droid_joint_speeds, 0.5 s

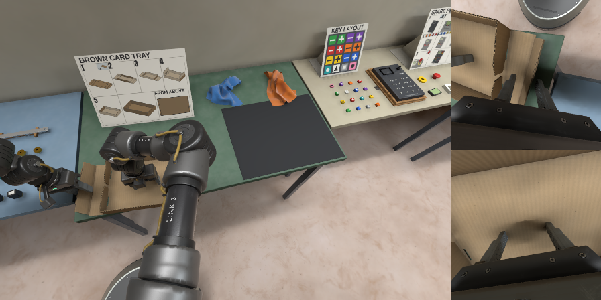R joints 82 15 -110 91 -68 -8 158, 501 -123 795, 0 0 -100, 12 -99 0, 80. L joints 89 21 -116 102 -49 -3 -9, 485 95 831, 0 -26 -97, -4 96 -26, 40. Torso joints 742. Base. Camera 185 -362 1606, 47 -9 -88, -12 -99 4

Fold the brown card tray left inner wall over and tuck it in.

[0.00, 0.00, 0.00, 0.00, 0.00, 0.00, 0.00, 0.27, 0.00, 0.00, 0.00, 0.00, 0.00, 0.00, 0.00, 1.00, 0.000, 0.000, 0.000, 0.000]
